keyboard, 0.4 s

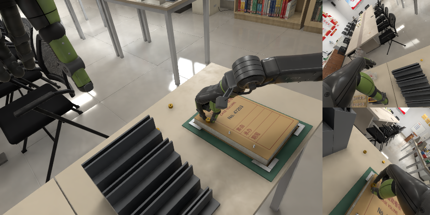R 68 520 506, 1 100 0, -79 0 61, 3, tips 15 35 125, 16 60 126, 6 45 69, -10 41 63, -22 41 56. L -151 117 218, 0 100 0, 84 0 -54, 96, tips 15 12 123, 21 -106 124, 4 -106 125, -13 -107 122, -28 -104 102. Camera 567, -11 66 74, 99 16 0

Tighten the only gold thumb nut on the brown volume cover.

R> z8 thumb -7 -20 5 index 0 19 5
